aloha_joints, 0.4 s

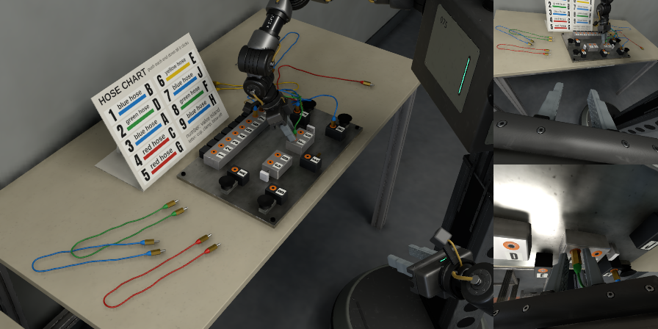R joints 84 31 -122 87 -65 25 -20, 419 -270 65, -48 13 -87, -26 -96 0, 23. L joints 129 101 -123 111 -58 44 -133, 385 436 329, 30 -81 -50, -94 -34 0, 40. Torso joints 872. Base. Camera 825 1119 1232, -14 -73 -67, -98 18 1
[2.249, 1.762, -2.145, 1.936, -1.008, 0.763, -2.316, 0.37, 1.472, 0.540, -2.132, 1.514, -1.133, 0.443, -0.357, 0.21, 0.872, 0.000, 0.000, 0.000]

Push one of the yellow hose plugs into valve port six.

[2.248, 1.763, -2.145, 1.936, -1.008, 0.763, -2.317, 0.37, 1.497, 0.542, -2.130, 1.513, -1.153, 0.465, -0.363, 0.20, 0.872, 0.000, 0.000, 0.000]
